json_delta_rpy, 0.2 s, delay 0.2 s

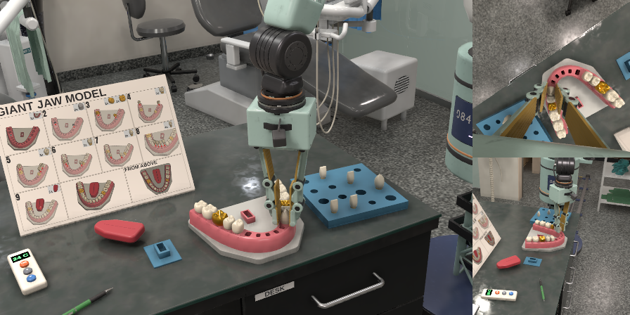R 775 140 74, 0 0 -100, 75 -66 0, 23. Base. Camera 1235 996 689, -35 -83 -45, -91 42 -6

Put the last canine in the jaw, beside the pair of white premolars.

{"arm": {"position": {"x": -0.1, "y": 0.0, "z": 7.0}, "grip": 0.18}}
